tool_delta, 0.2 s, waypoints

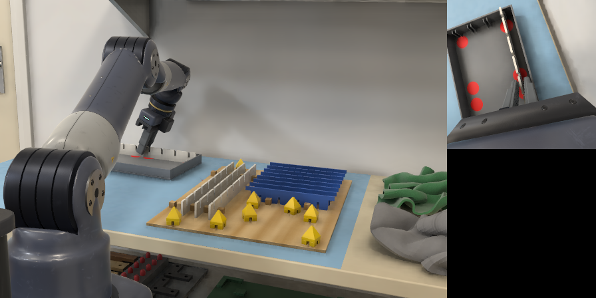R -209 340 1404, -39 91 17, 40 0 92, 14. Base. Camera 1171, 0 23 97, 100 -2 0

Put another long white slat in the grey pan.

R504500491500500500500 B500500500
